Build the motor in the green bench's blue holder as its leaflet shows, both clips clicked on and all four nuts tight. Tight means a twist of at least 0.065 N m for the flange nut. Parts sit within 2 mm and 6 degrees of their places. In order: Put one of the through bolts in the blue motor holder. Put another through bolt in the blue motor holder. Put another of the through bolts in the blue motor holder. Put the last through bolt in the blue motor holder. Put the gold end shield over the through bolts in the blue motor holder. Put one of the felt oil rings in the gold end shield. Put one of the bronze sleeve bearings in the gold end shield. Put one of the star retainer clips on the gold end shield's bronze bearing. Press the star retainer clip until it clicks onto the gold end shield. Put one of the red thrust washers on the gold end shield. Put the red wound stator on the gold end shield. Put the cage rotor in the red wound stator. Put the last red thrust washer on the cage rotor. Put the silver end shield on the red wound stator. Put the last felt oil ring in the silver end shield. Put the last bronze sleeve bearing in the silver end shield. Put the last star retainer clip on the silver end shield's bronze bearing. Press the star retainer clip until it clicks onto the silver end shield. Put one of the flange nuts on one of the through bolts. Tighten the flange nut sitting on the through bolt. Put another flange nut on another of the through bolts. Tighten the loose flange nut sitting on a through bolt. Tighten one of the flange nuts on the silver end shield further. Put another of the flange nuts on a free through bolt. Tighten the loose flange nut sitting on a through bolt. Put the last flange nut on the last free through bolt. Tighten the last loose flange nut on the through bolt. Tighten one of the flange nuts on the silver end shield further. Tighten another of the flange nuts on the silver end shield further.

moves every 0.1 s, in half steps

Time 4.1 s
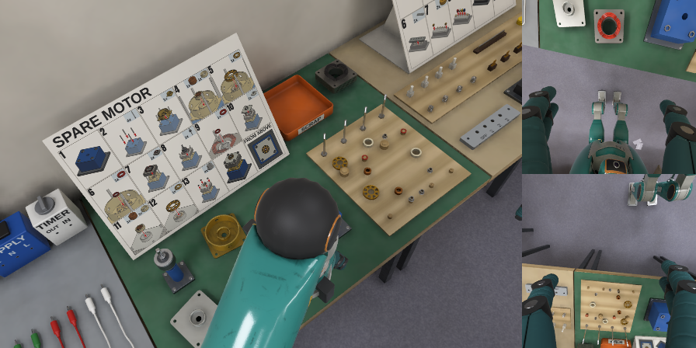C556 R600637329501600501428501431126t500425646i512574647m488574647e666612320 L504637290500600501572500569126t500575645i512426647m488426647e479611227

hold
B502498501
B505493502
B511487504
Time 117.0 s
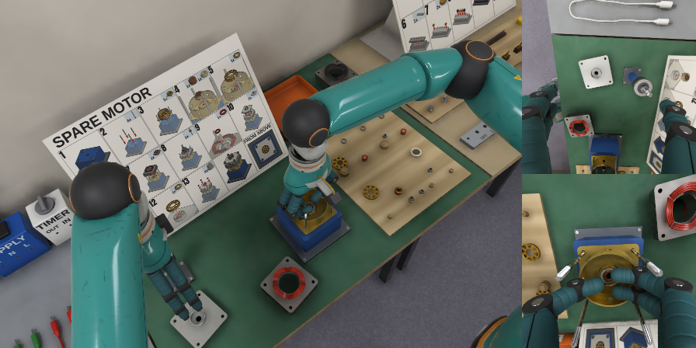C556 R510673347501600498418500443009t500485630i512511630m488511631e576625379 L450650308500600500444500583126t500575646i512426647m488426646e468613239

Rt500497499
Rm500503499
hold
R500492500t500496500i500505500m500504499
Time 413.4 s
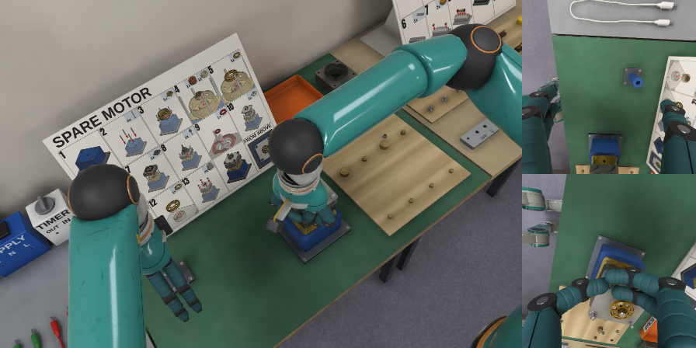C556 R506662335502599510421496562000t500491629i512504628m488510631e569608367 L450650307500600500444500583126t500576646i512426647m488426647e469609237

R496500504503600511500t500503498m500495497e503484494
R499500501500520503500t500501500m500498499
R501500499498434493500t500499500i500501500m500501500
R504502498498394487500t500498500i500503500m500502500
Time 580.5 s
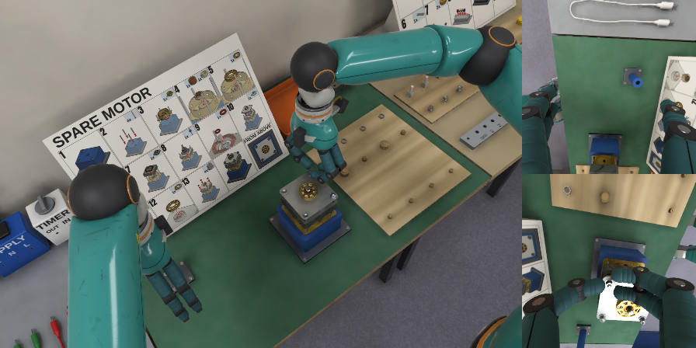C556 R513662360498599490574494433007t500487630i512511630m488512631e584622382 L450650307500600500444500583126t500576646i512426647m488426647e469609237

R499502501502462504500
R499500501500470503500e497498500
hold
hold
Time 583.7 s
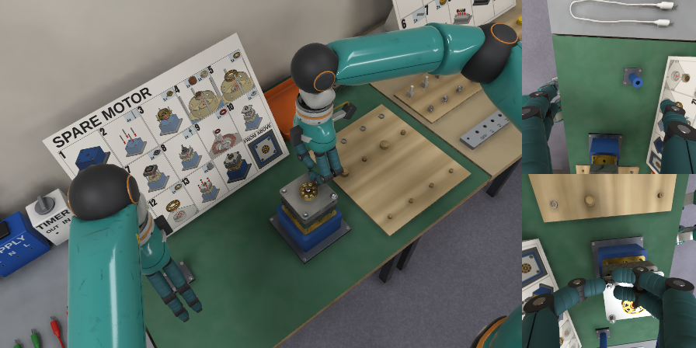C556 R513662359498599490554492416007t500488629i512511630m488512631e584620382 L450650308500600500444500583126t500576646i512426647m488426647e469609237

R507454490501512501500
R518462471504542504500i500501500
R531484450507576504500
R536496441507590504500e527468503
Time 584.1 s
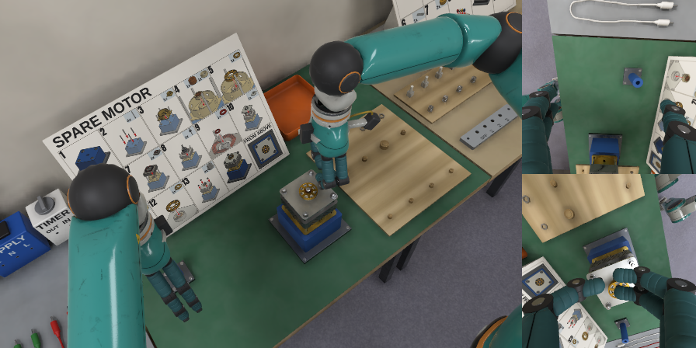C556 R518655352493600496517497402009t500487629i512512630m488513631e587616383 L450650308500600500444500583126t500576646i512426647m488426647e469609237

R534504444506588505500
R525514460504560504500
R513526482501528501500
R504530496
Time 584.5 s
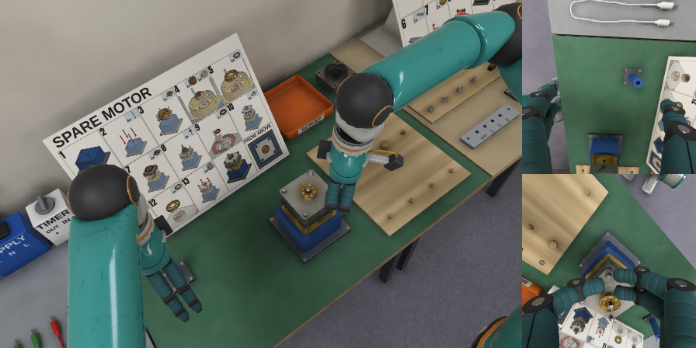C556 R522659345490599503481501402009t500487629i512512630m488513631e590612383 L450650307500600500444500583126t500576646i512426647m488426647e469609237

R501528499
R500518500
hold
hold
hold
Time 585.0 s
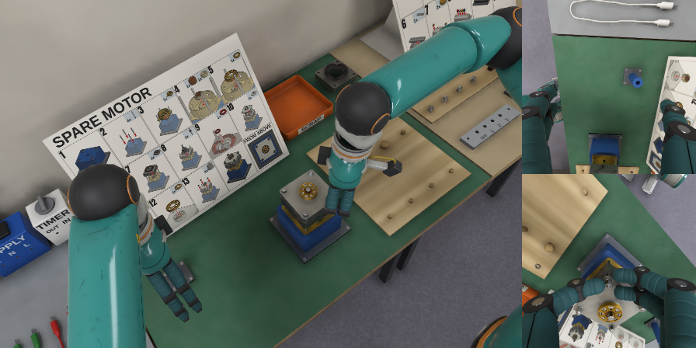C556 R522662345490599502481500402009t500487629i512512630m488513631e590614383 L450650307500600500444500583126t500576646i512426647m488426647e469609237

R501500501501480499500t500501500i500499500m500499499
R500500503503464500500
R500500503503474500500m500499500
hold
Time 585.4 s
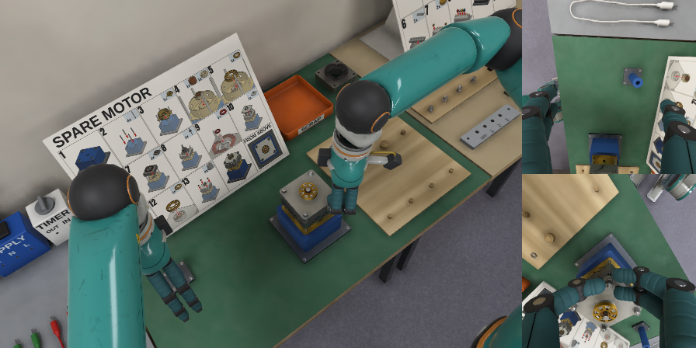C556 R522662345490599502497502400007t500488629i512512630m488512630e590615384 L450650308500600500444500583126t500576646i512426647m488426647e469609237

R500500500500498500500
hold
hold
Rt500504500i500496500m500496500
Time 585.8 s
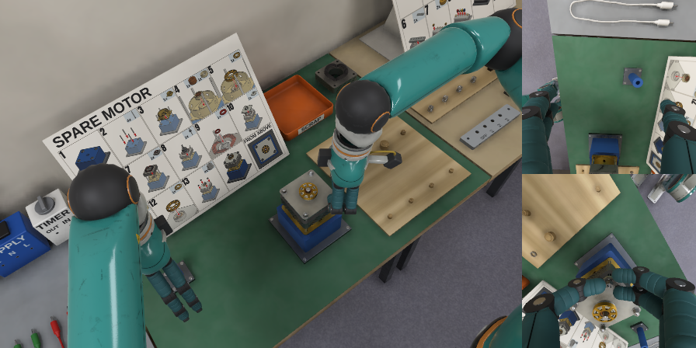C556 R522662345490599502498502400006t500488629i512511630m488512631e590615384 L450650307500600500444500583126t500576646i512426647m488426647e469609237

Rm500495500
Rt500504500i500495500m500495500
Rt500499500i500495500m500498500
Rt500503498i500498499m500497498
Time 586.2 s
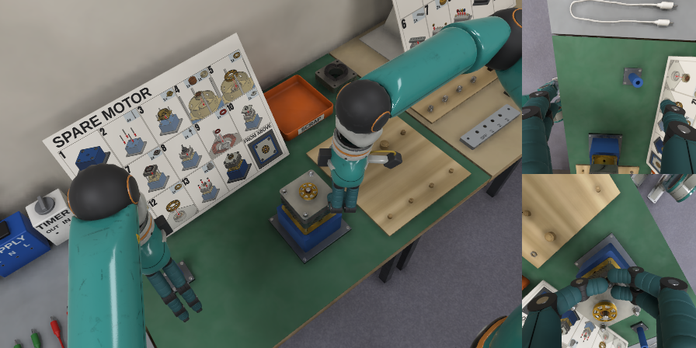C556 R522662345490599502498502400000t500490630i512506630m488509632e590615384 L450650307500600500444500583126t500576646i512426647m488426647e469609237

Rt500510493i500494496m500491494
Rt500516488i500490492m500486490
Rt500517486i500489492m500484489
R500500497500502500500t500518486m500482488
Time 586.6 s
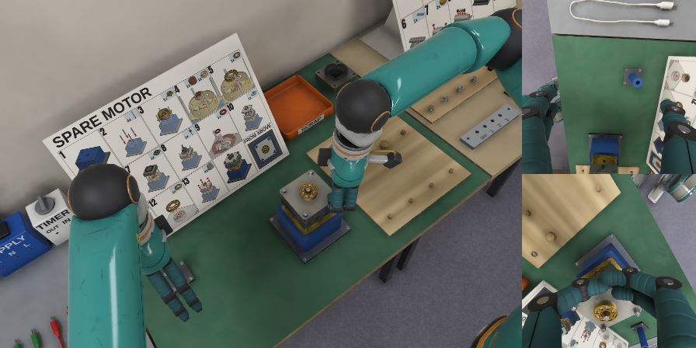C556 R522662346490599502498502400000t500491629i512500626m488510631e590615384 L450650308500600500444500583126t500576646i512426647m488426647e469609237

R500500497497516500500i500493496
R500500497497532500500m500481488
R498500496497540500500t500518486i500493496e500490497
R498500496497540500500m500480488
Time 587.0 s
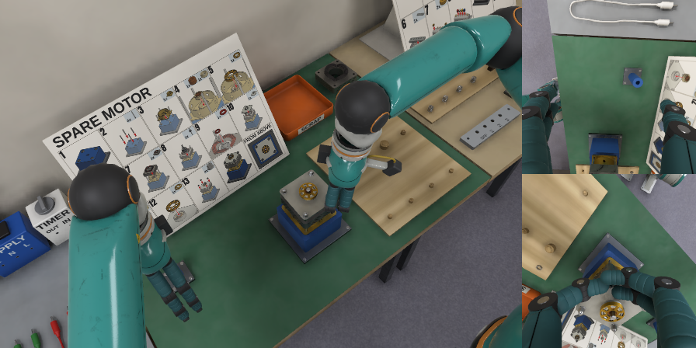C556 R522662345490599502475500403000t500491629i512499627m488510632e590614383 L450650308500600500444500583126t500576646i512426647m488426647e469609237

R498500496496540502500
R498500496496538502500
R500500497497524500500
R501500496
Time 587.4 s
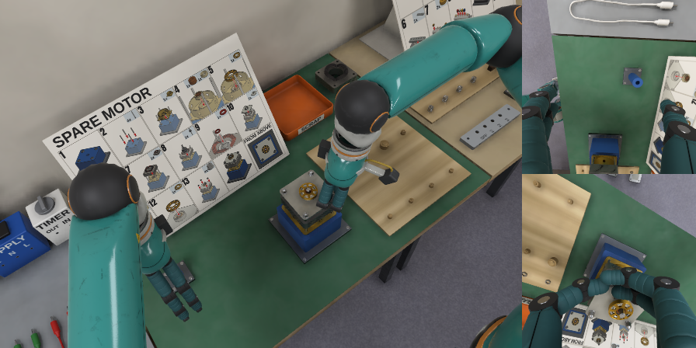C556 R522662345490599502455497411000t500492629i512499627m488510632e590614383 L450650308500600500444500583126t500576646i512426647m488426647e469609237

R501500496500502500500t500519486i500493495m500479486
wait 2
Rt500514490i500494496m500483490
Rt500505497i500498499m500494497
Rt500499500i500501500m500501500
Rt500498500i500502500m500502500
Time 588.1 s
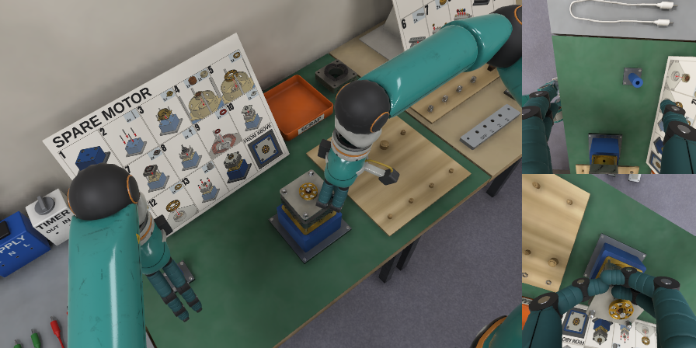C556 R522662345490599502454497411000t500491630i512500628m488510633e590614383 L450650308500600500444500583126t500576646i512426647m488426647e469609237

Rt500496500i500504500m500504500
Rt500496499i500506500m500504499
Rt500498499i500508501m500502499
Ri500507502m500499499
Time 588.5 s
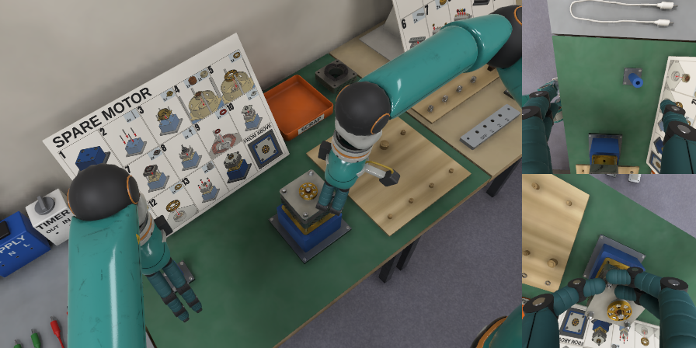C556 R522662345490599502455497411005t500487629i512506628m488514632e590614383 L450650307500600500444500583126t500576646i512426647m488426647e469609237

Ri500506502
Ri500504502m500498499
hold
hold
R496476502500502500500t500499501i500502501m500501500
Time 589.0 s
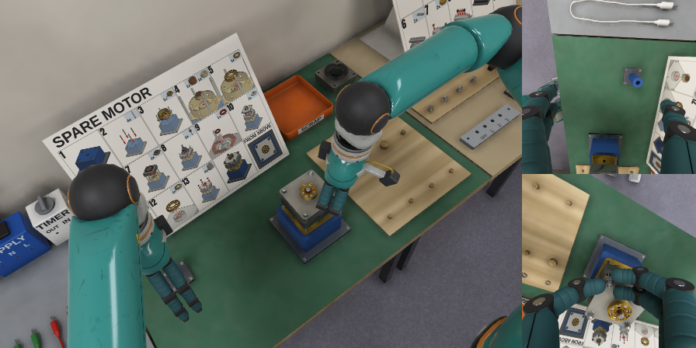C556 R522662345490599502455497411007t500487629i512511630m488512631e590614383 L450650307500600500444500583126t500576646i512426647m488426647e469609237

R490454502500512500500
R480462501500544497500t500499500e480468480
R473482503498578496500
R466496505500594494500
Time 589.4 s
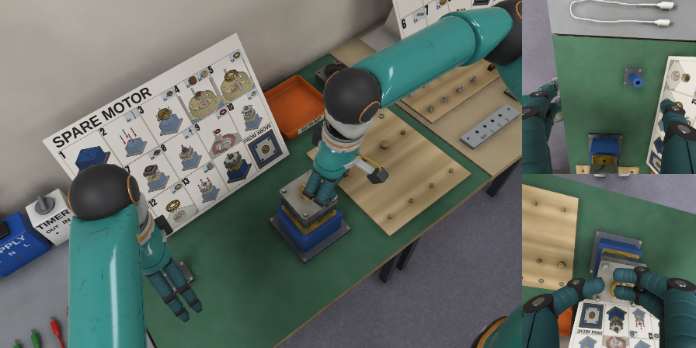C556 R518655345492600504429498430009t500486630i512513631m488513631e586608380 L450650307500600500444500583126t500576646i512426647m488426647e469609237

R462500506500596494500
R462500506501596496500e460486470
R462500506500596497500e463486470
R462500506500596497500e463490470
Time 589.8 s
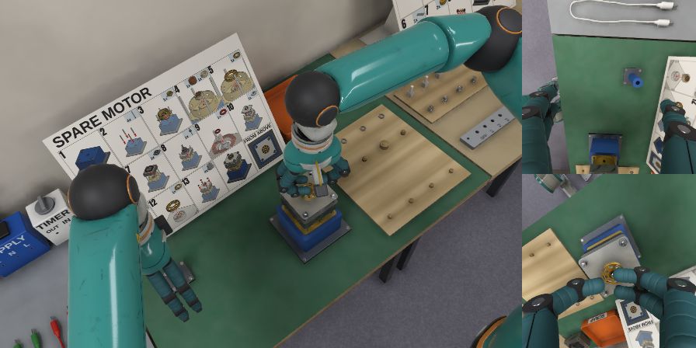C556 R510655346501600506400501494009t500486629i512513631m488513631e577606373 L450650307500600500444500583126t500576646i512426647m488426647e469609237

R462500506500596497500e460498470
R462500509501596496500e461500468
R462502509500596494500e461500465
R464502508500596497500e467498468
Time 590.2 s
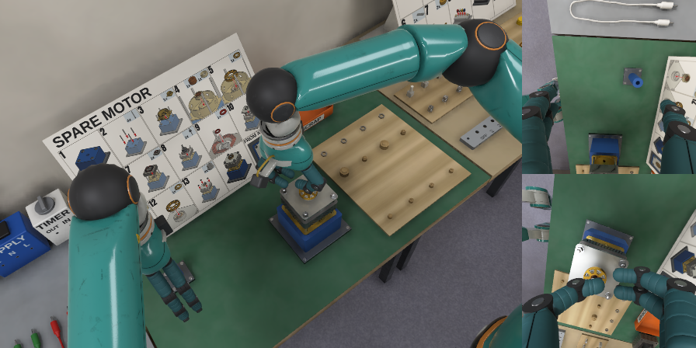C556 R502655348509600503422505562009t500486629i512513631m488513631e568605366 L450650308500600500444500583126t500576646i512426647m488426647e469609237

R468506506500590497500e473504473
R478514504501564499500
R485524502501534499500
R493530502500514500500
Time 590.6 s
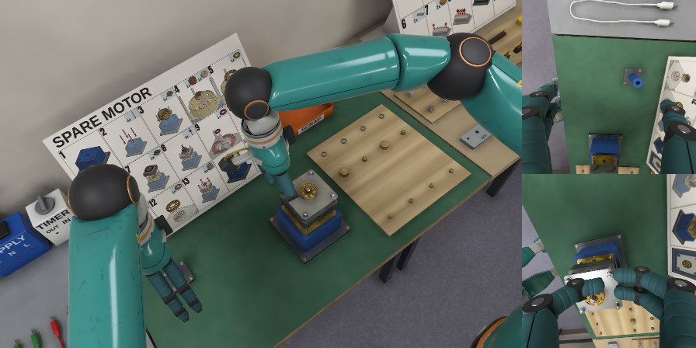C556 R497658349511599498460506591009t500486629i512513631m488513631e564607361 L450650307500600500444500583126t500576646i512426647m488426647e469609237

R499530501
R501518501
R500506500
hold
hold
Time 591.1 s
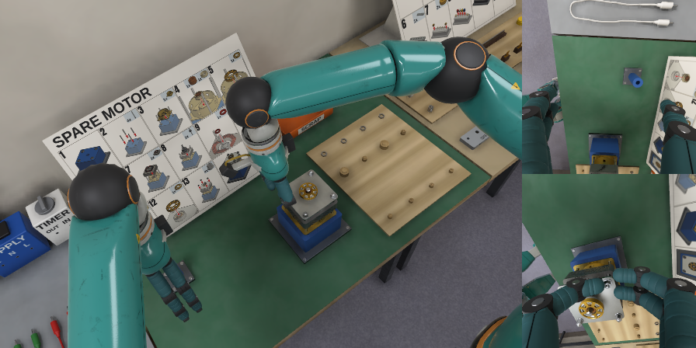C556 R497662349511599498462506592009t500486629i512513631m488513631e564609362 L450650307500600500444500583126t500576646i512426647m488426647e469609237

R501500496497470500500t500501500i500499500m500499499
R503500494496448502500
R501500496496462502500
R501500499499486501500m500499500
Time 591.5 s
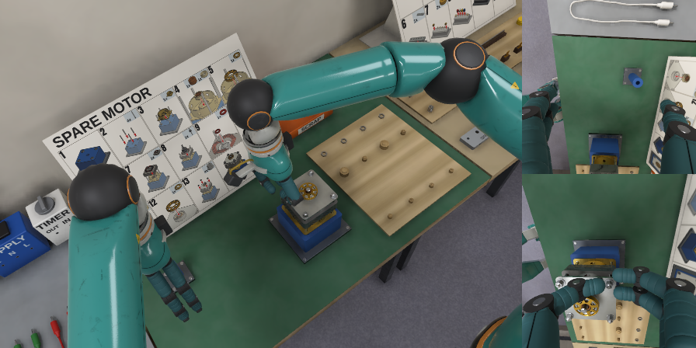C556 R497662348510599498440508580007t500487629i512512631m488512630e564610363 L450650307500600500444500583126t500576646i512426647m488426647e469609237

hold
hold
R499500501501516499500
R500500503503528500500t500504500i500496500m500496500e500490497
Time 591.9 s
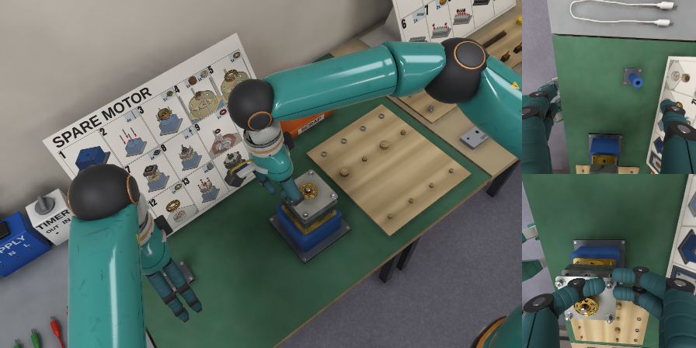C556 R497662348510599498443507582007t500487629i512512631m488511631e564610363 L450650307500600500444500583126t500576646i512426647m488426647e469609237

R499500501503520500500t500505500i500495500m500495500
R500498500500508500500i500495500m500495500
Rt500499500i500495500m500498500
Rt500506495i500496497m500494496
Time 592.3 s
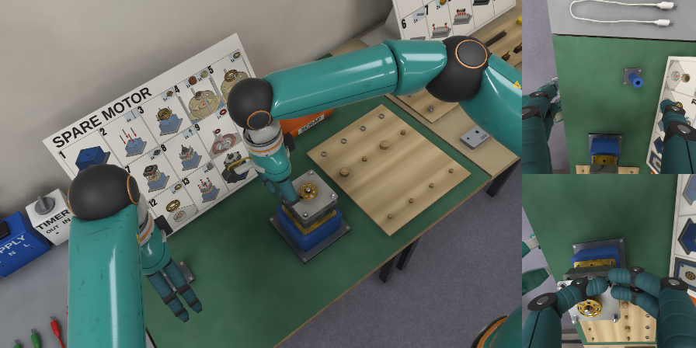C556 R497662348510599498451507587001t500490630i512506631m488509632e564609363 L450650307500600500444500583126t500576646i512426647m488426647e469609237

Rt500513490i500491493m500488492
R500500500500502500500t500518486i500489491m500484489
R499500501503516500500
R500500503503530500500t500518486i500492496m500481488
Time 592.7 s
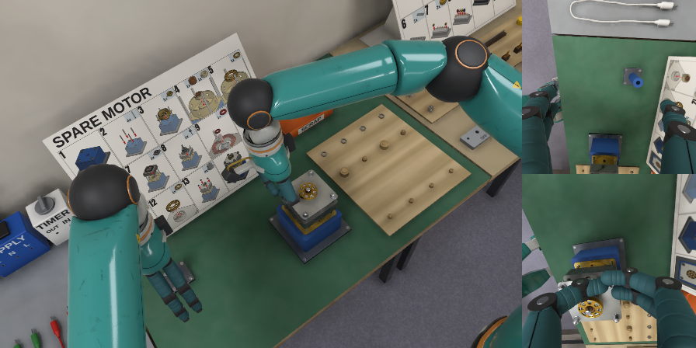C556 R497662348510599498455506589000t500491629i512500626m488510631e564609363 L450650307500600500444500583126t500576646i512426647m488426647e469609237

R499500504503538500500
R499500504504540498500t500518486
R499502504504540498500t500519486m500480487
R499502504503536500500
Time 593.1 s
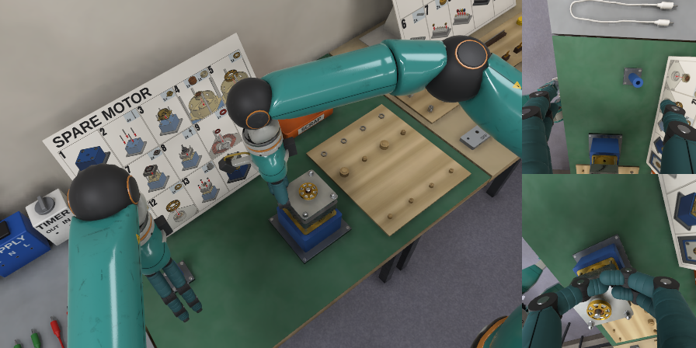C556 R497662348511599498482504598000t500491630i512499627m488510632e564609362 L450650307500600500444500583126t500576646i512426647m488426647e469609237

R500502503503522500500
Rt500514489i500492495m500483489
R501498493500500500500t500512491i500491496m500486492
Rt500512491m500486492
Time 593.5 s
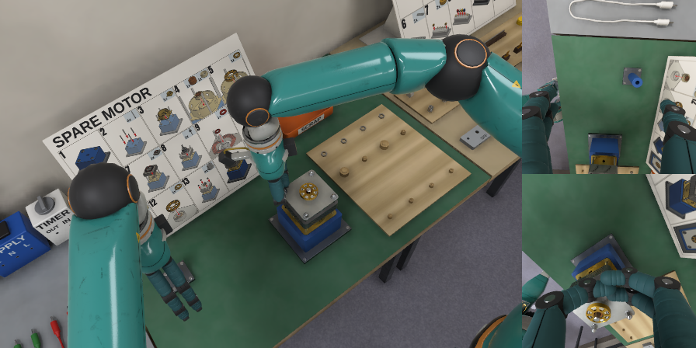C556 R497662350510599498492502600000t500499626i512499626m488504629e564609363 L450651308500600500444500583126t500576646i512426647m488426647e469609237

hold
Rt500512490i500490495m500485491
Rt500509492i500493497m500488492
Rt500500498i500502501m500497497
Rt500490502i500511504m500506500
Rt500488503i500512504m500508501
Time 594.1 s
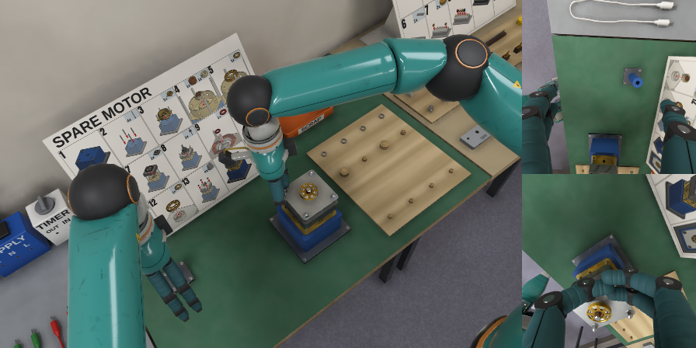C556 R497662350510599498492503600000t500496627i512502627m488505630e564608363 L450650308500600500444500583126t500576646i512426647m488426647e469609237

Rm500508501
Rt500494502
Rt500497501m500502500
Rt500499500
